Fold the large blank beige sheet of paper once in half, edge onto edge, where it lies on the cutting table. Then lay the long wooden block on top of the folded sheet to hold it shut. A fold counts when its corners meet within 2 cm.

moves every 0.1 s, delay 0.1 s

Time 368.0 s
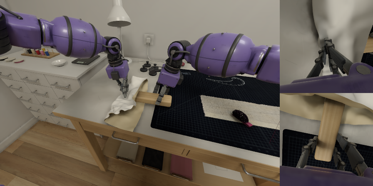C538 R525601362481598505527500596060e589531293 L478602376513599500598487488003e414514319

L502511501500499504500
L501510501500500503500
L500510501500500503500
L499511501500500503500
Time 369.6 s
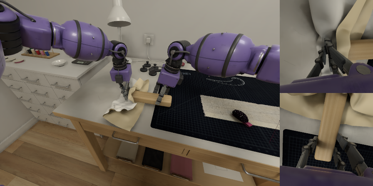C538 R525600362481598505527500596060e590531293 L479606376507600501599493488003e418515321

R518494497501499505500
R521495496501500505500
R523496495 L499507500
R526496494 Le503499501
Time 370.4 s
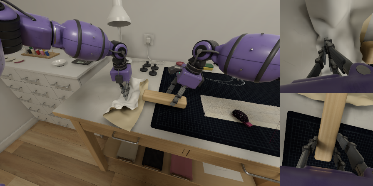C538 R545597356474596507526500596060e607531280 L479606376507600501599494489003e418514321

R528488493501500502500e516492483
R525488494501500502500
R515492497 L499506500500500500500
R505498499
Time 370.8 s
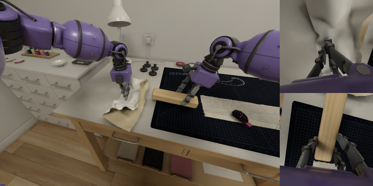C538 R556593353471595508526500596060e613529274 L479607376507600501599494489003e418514321

hold
hold
hold
hold
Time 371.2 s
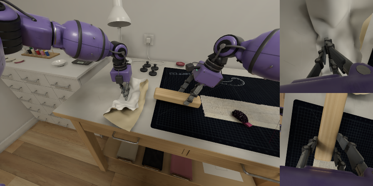C538 R556593353471596508526500596060e613529274 L479607376507600501599494489003e418514321

R500500502
R500501502
hold
hold
R500499501
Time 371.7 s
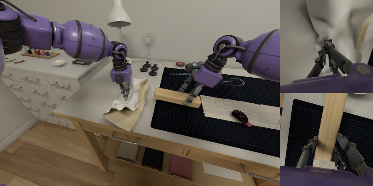C538 R556593354471596508526500596060e612529274 L479607376507600501599494489003e418514321

hold
R498497501500508501500 L499506503
R494493500499521500500 L499507507
R492489499499530500500 L499507510
R490488498499532500500 L499507512500501499500
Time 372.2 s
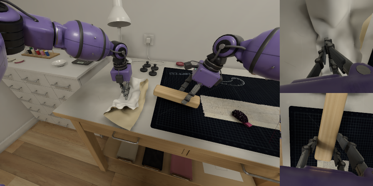C538 R554590353475596515552500586060e613526273 L479607378507600501599493489003e420515322

R490489499499532500500 L499507513
R487489501499532500500e494483502 L498507513
R482491503499532500500 L498508511499501498500
R476492507500532500500 L498508509499501496500
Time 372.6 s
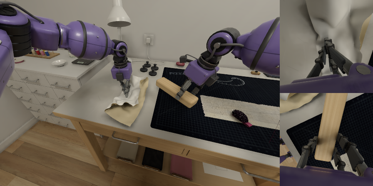C538 R548586353486596523586500551060e610519274 L479607383509600500599491487003e421517324

R470493510500532500500 L497507507499500493500
R465494513500531500500 L496507505499500490500
R463495514500529500500 L496507503499500489500
R462496514501526500500 L496507502499500488500
